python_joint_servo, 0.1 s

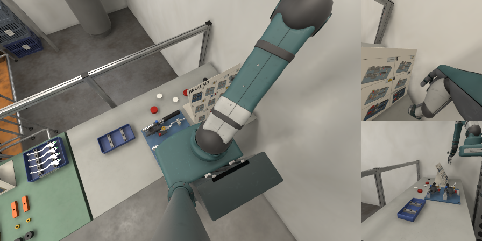R joints 62 36 129 -22 0, 298 -407 266, 0 0 -100, 47 -88 0, 36, tips 15 11 124, 15 81 125, 7 44 74. Torso joints 925. Base. Head -25 68. Camera -5 148 1002, 34 -16 -93, -42 -91 0
arm.servo_j([1.076, 0.637, 2.250, -0.388, 0.001])
arm.gripper.move(0.036)
arm.move_thumb(0.015, 0.011, 0.124)
arm.move_index(0.015, 0.081, 0.125)
arm.move_middle(0.007, 0.044, 0.074)
torso.move(0.925)
base.move(0.000, 0.000, 0.000)
head.move(-0.437, 1.188)

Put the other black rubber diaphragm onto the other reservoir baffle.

arm.servo_j([1.080, 0.634, 2.254, -0.391, -0.001])
arm.move_thumb(0.015, 0.012, 0.124)
arm.move_index(0.015, 0.082, 0.125)
base.move(0.031, 0.001, 0.060)
